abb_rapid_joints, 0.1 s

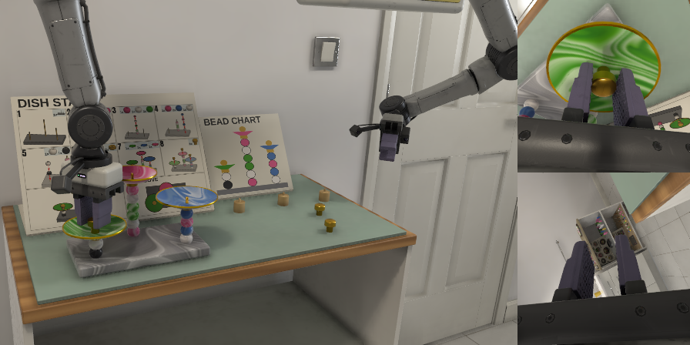R joints 3 52 -59 106 100 -71 -22, 128 -188 970, -64 63 -44, 31 -31 -90, 26. L joints -1 88 -91 99 -10 -12 -130, 27 573 929, 0 0 -100, 76 65 0, 24. Torso joints 775. Base. Camera -898 745 1304, 84 -46 -29, -46 -88 5
T_ROB_R: MoveAbsJ [2.5,52.0,-59.5,105.6,99.9,-70.6,-22.2], vmax, fine, tool0;
T_ROB_R: g_MoveTo 25.6;
T_ROB_L: MoveAbsJ [-0.9,87.8,-91.1,99.3,-9.9,-11.6,-129.7], vmax, fine, tool0;
T_ROB_L: g_MoveTo 24.3;
Set_torso [774.5];
Set_base [0.0,0.0,0.0];

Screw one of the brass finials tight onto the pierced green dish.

T_ROB_L: MoveAbsJ [1.2,87.8,-93.2,99.2,-9.9,-11.5,-151.2], vmax, fine, tool0;
T_ROB_L: g_MoveTo 39.3;
Set_base [0.0,-0.2,0.0];
